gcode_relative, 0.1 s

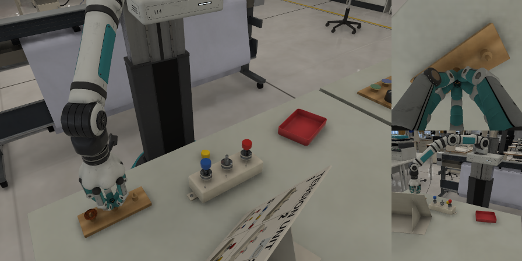R 646 -383 49, 0 0 -100, 99 11 0, 10, tips 0 -12 147, 12 -4 147, 8 11 147, -8 10 147, -11 -4 147. Camera 1174 -367 628, -73 31 -61, 43 90 -5

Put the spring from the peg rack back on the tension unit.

G91 G1 X0.0 Y0.0 Z0.0 A0.0 B0.0 C0.0 S0.0
M100 (index) -0.1 0.1 1.2
